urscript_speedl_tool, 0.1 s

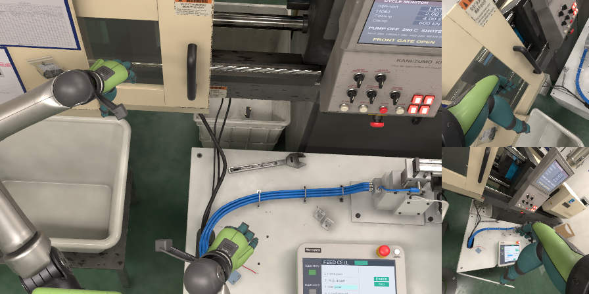R 58 1465 388, 0 100 0, 52 0 85, 96, tips 15 -12 123, 21 106 124, 4 106 125, -13 107 122, -28 104 102. L -183 1467 760, -1 100 3, -54 2 -84, 90, tips 15 6 124, 21 -99 126, 4 -100 125, -13 -100 122, -28 -100 105. Camera 2916, 3 92 40, 100 -4 0

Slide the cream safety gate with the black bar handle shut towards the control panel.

speedl(in_tool([0.000, 0.000, 0.000, 0.00, 0.00, 0.00]), a=5) # right
rq_move(0) # right
set_thumb([0.000, 0.000, 0.000]) # right
set_index([0.000, 0.000, 0.000]) # right
set_middle([0.000, 0.000, 0.000]) # right
set_ring([0.000, 0.000, 0.000]) # right
set_little([0.000, 0.000, 0.000]) # right
speedl(in_tool([0.003, -0.006, 0.029, 0.40, -0.42, 0.27]), a=5) # left
rq_move(73) # left
set_thumb([0.001, -0.057, -0.003]) # left
set_index([0.000, 0.051, -0.003]) # left
set_middle([0.000, 0.049, 0.000]) # left
set_ring([0.000, 0.045, 0.000]) # left
set_little([0.000, 0.000, 0.000]) # left
